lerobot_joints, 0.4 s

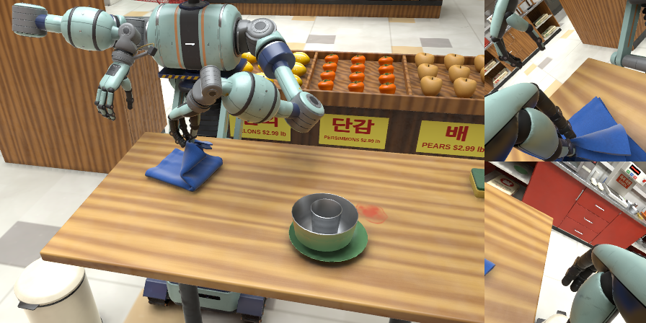R joints 115 40 -97 140 -105 98 -65, 406 -129 156, 0 -1 -100, 96 -29 0, 60, tips 14 9 125, 21 84 126, 4 84 125, -12 85 122. L joints 62 34 -44 103 99 -96 -44, 468 103 113, 0 0 -100, 30 95 0, 0, tips 15 -40 125, 22 -54 126, 3 -54 125, -13 -47 121. Torso joints 347. Camera 1468 532 717, -81 -23 -54, -24 97 -4
{"right_j1.pos": 115.1, "right_j2.pos": 39.8, "right_j3.pos": -97.4, "right_j4.pos": 140.2, "right_j5.pos": -104.9, "right_j6.pos": 97.6, "right_j7.pos": -65.2, "right_grip.pos": 63, "right_thumb_x.pos": 14.5, "right_thumb_y.pos": 8.9, "right_thumb_z.pos": 124.8, "right_index_x.pos": 20.6, "right_index_y.pos": 84.5, "right_index_z.pos": 125.7, "right_middle_x.pos": 4.3, "right_middle_y.pos": 84.0, "right_middle_z.pos": 125.3, "right_ring_x.pos": -12.5, "right_ring_y.pos": 84.6, "right_ring_z.pos": 121.9, "left_j1.pos": 62.1, "left_j2.pos": 33.7, "left_j3.pos": -44.0, "left_j4.pos": 102.7, "left_j5.pos": 99.4, "left_j6.pos": -96.5, "left_j7.pos": -44.0, "left_grip.pos": 0, "left_thumb_x.pos": 14.7, "left_thumb_y.pos": -39.9, "left_thumb_z.pos": 125.4, "left_index_x.pos": 21.6, "left_index_y.pos": -54.5, "left_index_z.pos": 126.1, "left_middle_x.pos": 3.3, "left_middle_y.pos": -53.6, "left_middle_z.pos": 125.4, "left_ring_x.pos": -12.7, "left_ring_y.pos": -47.0, "left_ring_z.pos": 121.3, "t1.pos": 346.7}

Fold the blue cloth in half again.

{"right_j1.pos": 115.3, "right_j2.pos": 39.8, "right_j3.pos": -97.3, "right_j4.pos": 140.1, "right_j5.pos": -104.7, "right_j6.pos": 97.6, "right_j7.pos": -65.3, "right_grip.pos": 63, "right_thumb_x.pos": 14.5, "right_thumb_y.pos": 9.0, "right_thumb_z.pos": 124.9, "right_index_x.pos": 20.5, "right_index_y.pos": 84.7, "right_index_z.pos": 125.7, "right_middle_x.pos": 4.4, "right_middle_y.pos": 84.4, "right_middle_z.pos": 125.3, "right_ring_x.pos": -12.5, "right_ring_y.pos": 84.7, "right_ring_z.pos": 121.9, "left_j1.pos": 58.5, "left_j2.pos": 29.0, "left_j3.pos": -50.0, "left_j4.pos": 105.0, "left_j5.pos": 92.4, "left_j6.pos": -89.6, "left_j7.pos": -41.0, "left_grip.pos": 0, "left_thumb_x.pos": 16.6, "left_thumb_y.pos": -60.0, "left_thumb_z.pos": 117.7, "left_index_x.pos": 20.3, "left_index_y.pos": -41.4, "left_index_z.pos": 121.8, "left_middle_x.pos": 3.9, "left_middle_y.pos": -47.8, "left_middle_z.pos": 122.7, "left_ring_x.pos": -12.7, "left_ring_y.pos": -47.7, "left_ring_z.pos": 121.2, "t1.pos": 345.6}
